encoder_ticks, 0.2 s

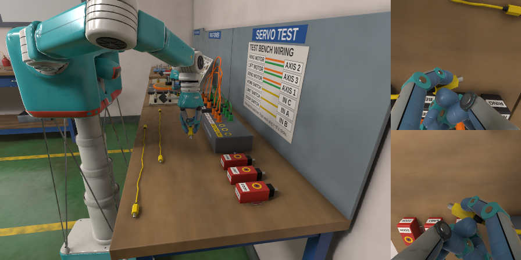R joints 93 61 -98 106 94 -76 18, 448 -271 967, 0 -15 -99, 72 68 -11, 0, tips 0 26 78, 17 0 126, 0 18 126, 16 0 92. L joints 81 67 -83 118 91 -81 36, 394 267 968, -4 7 -100, -86 51 7, 0, tips 0 -26 78, 14 0 123, 0 -17 123, 14 0 92. Torso joints 484. Base. Camera 426 -950 1256, 5 92 -39, 100 -5 0
3102,2737,934,3253,3114,1186,2257,0,0,26,78,17,0,126,0,18,126,16,0,92,2967,2814,1102,3389,3083,1128,2454,0,0,-26,78,14,0,123,0,-17,123,14,0,92,484,0,0,2048

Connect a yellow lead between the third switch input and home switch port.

3077,2814,965,3248,3157,1228,2193,0,0,23,84,4,0,120,0,4,120,20,0,81,2961,2805,1140,3390,3108,1178,2484,0,0,-23,85,2,0,117,0,-5,116,18,0,83,484,0,0,2048
